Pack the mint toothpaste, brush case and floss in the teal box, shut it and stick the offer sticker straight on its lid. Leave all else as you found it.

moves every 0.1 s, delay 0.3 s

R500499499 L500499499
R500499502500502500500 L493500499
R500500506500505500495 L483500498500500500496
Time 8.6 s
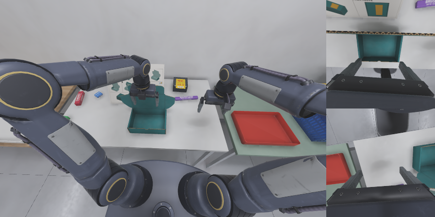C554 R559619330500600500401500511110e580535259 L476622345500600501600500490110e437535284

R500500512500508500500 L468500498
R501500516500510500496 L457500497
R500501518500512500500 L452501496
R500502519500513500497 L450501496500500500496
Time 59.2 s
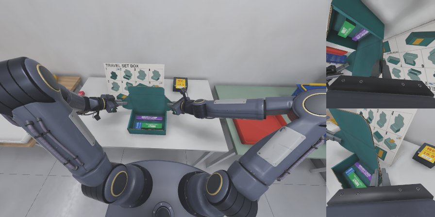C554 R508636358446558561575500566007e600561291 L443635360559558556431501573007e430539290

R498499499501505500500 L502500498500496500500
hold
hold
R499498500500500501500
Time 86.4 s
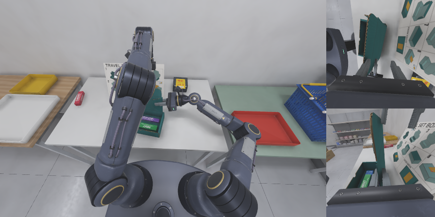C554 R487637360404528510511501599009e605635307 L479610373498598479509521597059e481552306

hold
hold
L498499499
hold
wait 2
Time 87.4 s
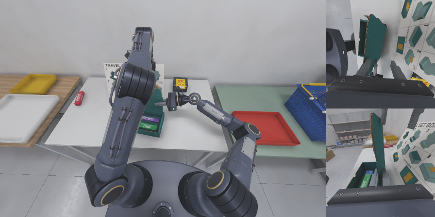C554 R487637360404528510511501599009e604635307 L478610373497598480509521597059e481552306

L500502491499504500500
L498502487498502500500
L497502485498500500500
L497503485498500501500
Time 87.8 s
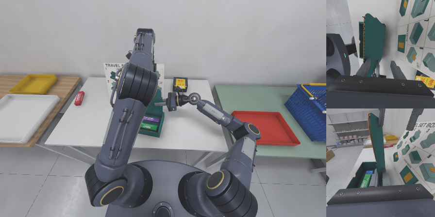C554 R487637360404528510510501599009e604635307 L479611371495598480518521596059e482552305

R500499501500501500495 L497505485498500501500
L497507485497500500500
L497510487497500500500
L498512488
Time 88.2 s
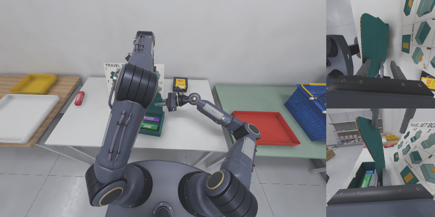C554 R487637359404528509510500600010e604635308 L478612366494597477519524595058e482549302

L498514490499500501500
L498515492
L498516494
L498515496
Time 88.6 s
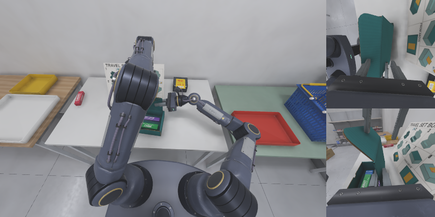C554 R487637359405528510510499600010e604635308 L477616361494596474519527594059e483548299

L498514498
L499513499
L499512500
L499511501
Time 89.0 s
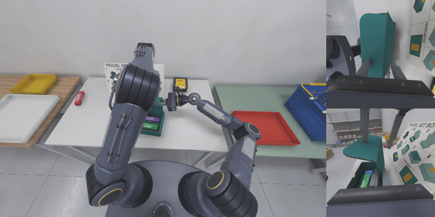C554 R487637360405528510511500599009e604635308 L477621359493596473519528594059e484548299

L499509501
L499508501
hold
hold
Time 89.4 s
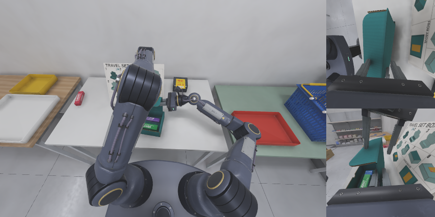C554 R487637360405528510511500599009e604635308 L477625359493596473519528594059e485549300

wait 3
R499498498
R498497498
hold
R499498499
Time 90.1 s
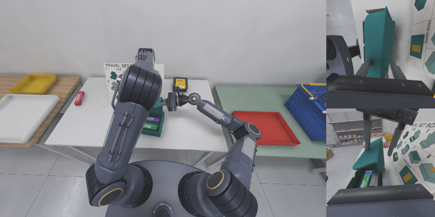C554 R487637360405528511511500599009e604635308 L477627360493596473519528594059e485550300

hold
R499498499499500501514
R499498499499500501510
hold
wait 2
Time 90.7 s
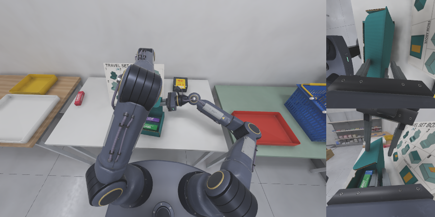C554 R487637360405529510511500599009e604635308 L476627360493596473519528594059e485550300

hold
R500500499500500500509
R500501497
R499501496500500500518
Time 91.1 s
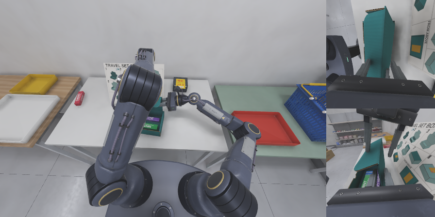C554 R487636360404528510511501599019e604635308 L477627360493596473519528594059e485550300

R499500495
R498499494500500500513
R499499494
R499499494500500500509
